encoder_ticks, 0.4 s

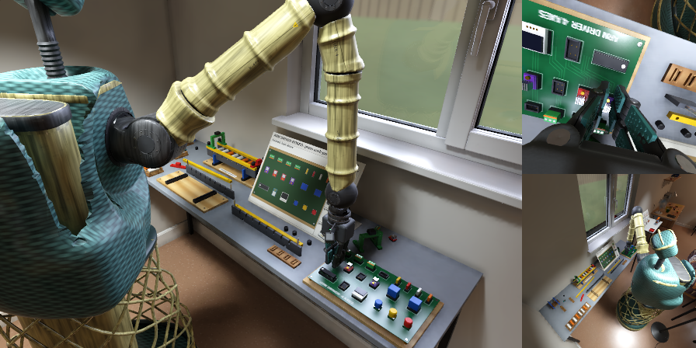R joints 169 47 -79 128 38 -4 96, 130 -707 785, 1 -2 -100, 60 80 -1, 12. Torso joints 623. Base. Camera -723 -618 1515, 87 14 -47, 15 -99 -1
3975,2584,1151,3500,2486,1999,3145,12,623,0,0,2048

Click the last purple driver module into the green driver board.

3972,2598,1154,3494,2550,2005,3081,0,623,0,0,2048
